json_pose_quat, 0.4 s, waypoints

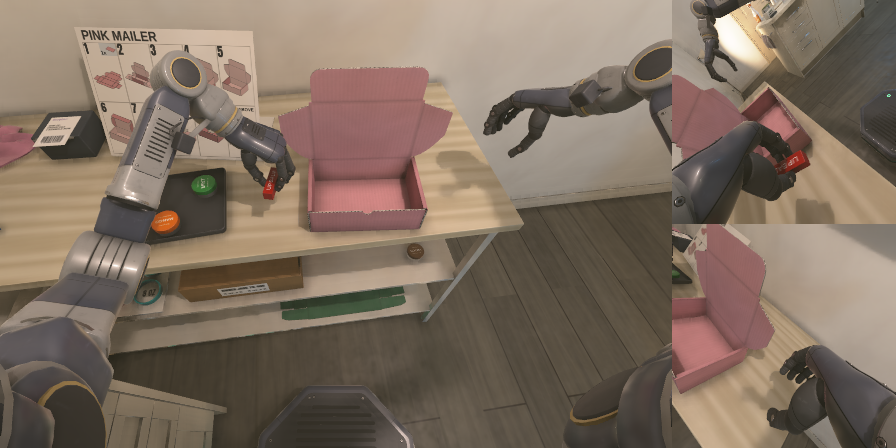R 598 -336 179, -1 21 -98, 89 45 9, 51, tips 15 14 124, 21 80 125, 4 80 125, -13 81 122, -28 83 109. L 534 133 123, 0 1 -100, 7 100 1, 14, tips 15 -31 124, 25 -60 125, 6 -61 125, -10 -42 56, -22 -41 51. Base. Head 0 55. Camera 106 -1 594, 57 0 -82, 0 -100 0
{"right": {"position": [0.598, -0.336, 0.179], "rotation": [0.058, -0.516, -0.850, -0.087], "gripper": 0.051, "thumb": [0.015, 0.014, 0.124], "index": [0.021, 0.080, 0.125], "middle": [0.004, 0.080, 0.125], "ring": [-0.013, 0.081, 0.122], "little": [-0.028, 0.083, 0.109]}, "left": {"position": [0.534, 0.133, 0.123], "rotation": [0.002, -0.035, -0.999, -0.003], "gripper": 0.014, "thumb": [0.015, -0.031, 0.124], "index": [0.025, -0.060, 0.125], "middle": [0.006, -0.061, 0.125], "ring": [-0.010, -0.042, 0.056], "little": [-0.022, -0.041, 0.051]}, "base": [0.000, 0.000, 0.000], "head": [0.003, 0.966]}

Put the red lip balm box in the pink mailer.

{"right": {"position": [0.599, -0.336, 0.179], "gripper": 0.052, "thumb": [0.015, 0.013, 0.124], "index": [0.020, 0.081, 0.125], "middle": [0.004, 0.079, 0.125], "ring": [-0.013, 0.082, 0.122], "little": [-0.028, 0.084, 0.109]}, "left": {"position": [0.538, 0.034, 0.128], "rotation": [0.001, -0.004, -1.000, 0.000], "gripper": 0.000, "thumb": [0.019, -0.053, 0.116], "index": [0.022, -0.048, 0.121], "middle": [0.006, -0.050, 0.120], "ring": [-0.010, -0.043, 0.056], "little": [-0.021, -0.041, 0.051]}}
